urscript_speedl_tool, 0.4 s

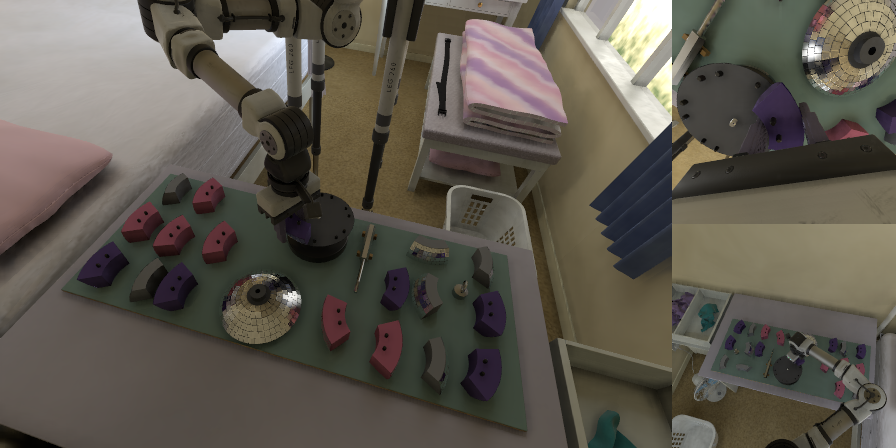R -57 499 401, 0 100 -2, -70 -1 -71, 42. Base. Camera 604, 5 76 64, 100 -7 0

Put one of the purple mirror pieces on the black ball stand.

speedl(in_tool([0.000, 0.000, 0.000, 0.00, 0.00, 0.00]), a=5)
rq_move(97)
set_base([0.000, 0.000, 0.000])
